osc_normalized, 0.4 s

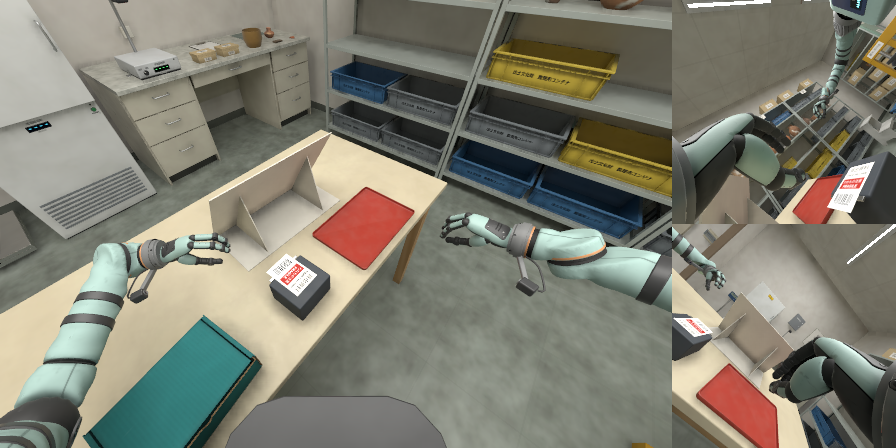R 453 -243 1017, 37 44 -82, 52 63 57, 2, tips 13 32 104, 18 47 105, 4 46 105. L 435 257 976, 18 -80 -57, -13 56 -82, 35, tips 13 -16 104, 18 -64 105, 3 -63 105. Base. Head 0 45. Camera 103 0 1447, 67 0 -74, 0 -100 0

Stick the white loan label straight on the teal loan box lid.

[-0.001, 0.000, 0.001, 0.000, 0.000, 0.000, 0.94, 0.000, 0.000, 0.000, 0.000, 0.000, 0.000, 0.000, 0.000, 0.000, -0.001, 0.000, 0.001, 0.000, 0.000, 0.000, 0.13, 0.000, 0.000, 0.000, 0.000, 0.000, 0.000, 0.000, 0.000, 0.000, 0.047, 0.037, -0.103, 0.000, 0.000]
